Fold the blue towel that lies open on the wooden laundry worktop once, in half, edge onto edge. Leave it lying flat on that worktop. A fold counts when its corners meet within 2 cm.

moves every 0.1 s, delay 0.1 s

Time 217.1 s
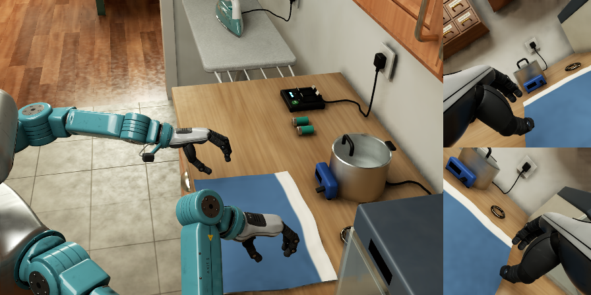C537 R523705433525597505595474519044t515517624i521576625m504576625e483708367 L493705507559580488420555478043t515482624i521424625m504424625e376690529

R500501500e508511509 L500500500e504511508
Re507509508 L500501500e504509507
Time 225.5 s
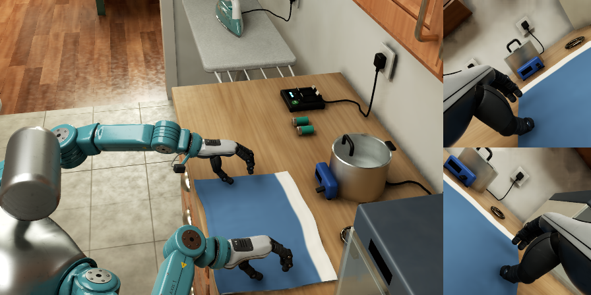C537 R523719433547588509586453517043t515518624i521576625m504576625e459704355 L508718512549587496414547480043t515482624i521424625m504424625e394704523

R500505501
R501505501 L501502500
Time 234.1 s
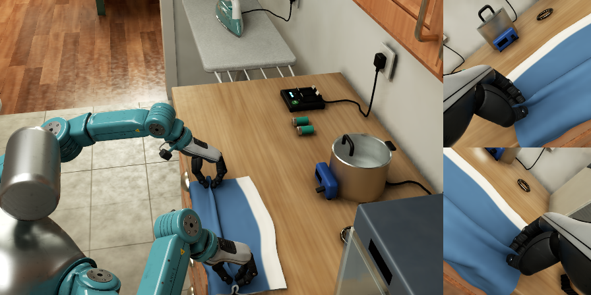C537 R503723430504600501598496519005t516539622i521558624m504559624e458698357 L488723508507599487402504481004t516460622i521442624m505440624e392696520

R500502500 L500503500500500499500
R500499500m500498500 L500500500500500497500
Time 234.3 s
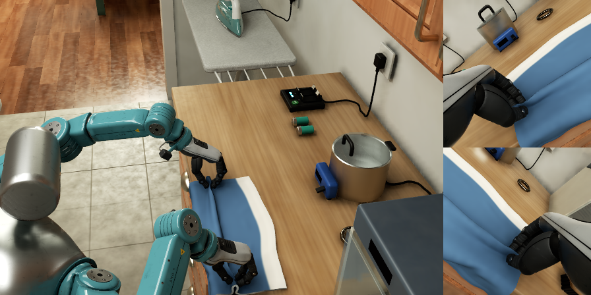C537 R503723430504600501598496519004t516539622i521558624m504559624e458698357 L488723508507599487402504481004t516461622i521443624m505440624e392696520

R500495501 L499496500499500494500
R499490500500500501500i500495498m500498499 L498490500499500491500t500493498
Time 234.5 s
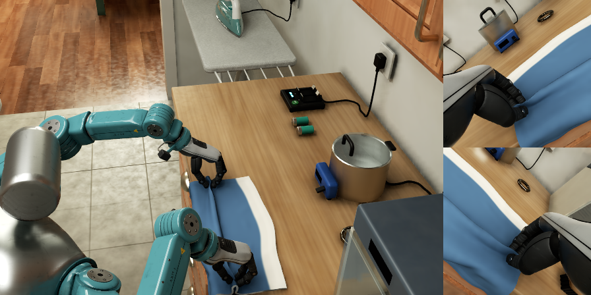C537 R503722430503600501598496519004t516539622i521558624m504558624e458698357 L488722508510599487402507481004t516460622i521443624m505441624e391696521

R497479500t501507498i500494498m500498499 L494479500500500491500m500501500
R494468499500500501500 L492468498501500494500
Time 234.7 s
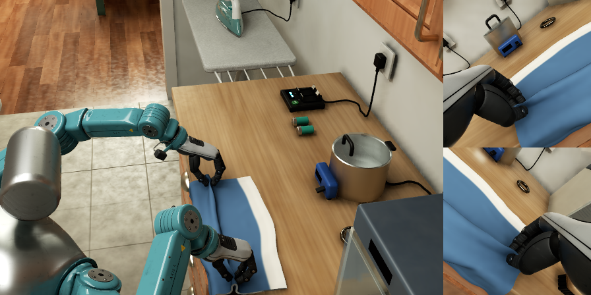C537 R502718430503600501598497519003t516539622i521558624m504558624e458696358 L488718508518598487403515481003t516460622i521442624m505441624e387693527

R489462498500500502500 L488461497502500497500m500502500
R485460497t500508498 L485459497502499500500i499507498
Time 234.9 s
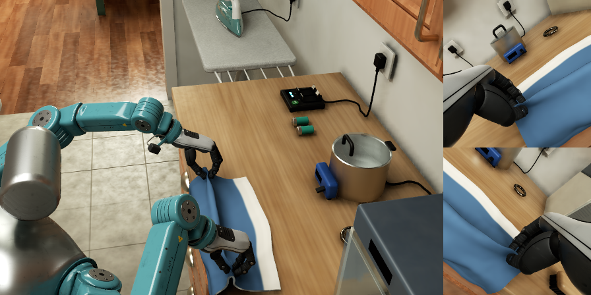C537 R500710429502600501598498519003t516539623i521558624m504557624e457692360 L485710507520597489403518481003t516460622i521442624m505441624e385690526

R482462497 L482461497501499502500t500493498
R481465496 L481466495501500503500
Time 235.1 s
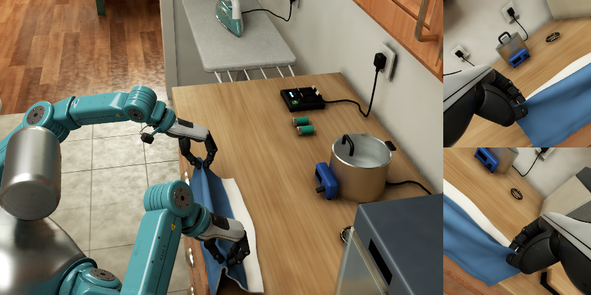C537 R497703429501600501598499519003t516540623i521558624m504558624e456690360 L483703507520597490404518480003t516460623i521442625m505442624e384687525

R482472496501499500500m500498499 L481472496502500503500i500508498m500502499
R484478497i499493498 L483478497t500492497
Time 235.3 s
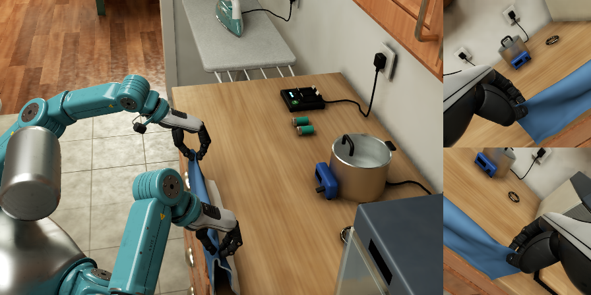C537 R492695428501600502598498519003t516540623i521558624m504558624e452685362 L477695506517598491403515481003t516460623i521442625m505442624e381682522

R487484498 L487484497e490486496
R491489499t500508497 L490490498500500501500m500502499e491488497
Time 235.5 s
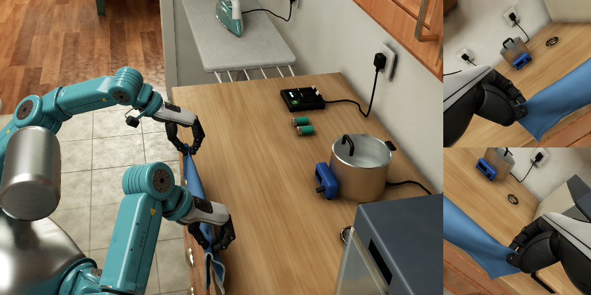C537 R490692427501600502598498520003t516540623i521558625m504558624e451685362 L475692505517598491403515481003t516460623i521443625m504442624e380681522

R495494499m500497500 L494494499e494493498
R498498499
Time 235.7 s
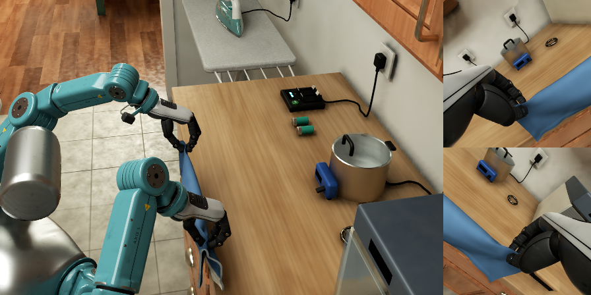C537 R488690427501600502598498520003t516540623i521558625m504557624e449683362 L473690505516598491403515481003t516460623i521443625m504442624e378677521

hold
Rt501509497i500493498
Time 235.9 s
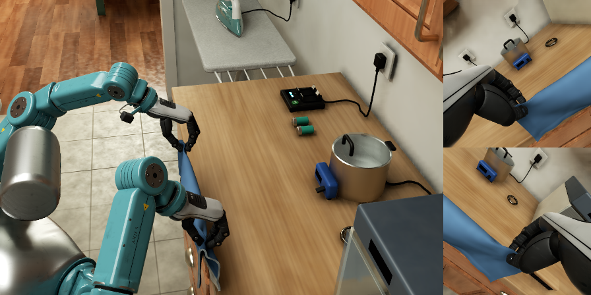C537 R488690427501600502598499520003t516539623i521558625m504557625e449683362 L473690505516598491403514481003t516460623i521443625m504442624e378677521

hold
hold
